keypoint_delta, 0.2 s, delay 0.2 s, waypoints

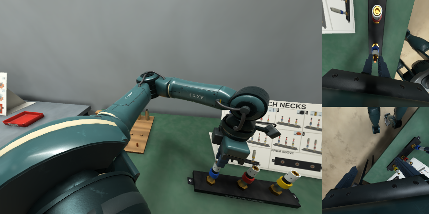R 326 148 -57, 0 100 0, -64 0 77, 110. L 189 327 208, 0 100 1, -33 1 -94, 16. Base. Head 50 32. Camera 489, 0 53 85, 100 0 0

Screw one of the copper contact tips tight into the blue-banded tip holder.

R500500500 L499500500518500503484500498 B501500500
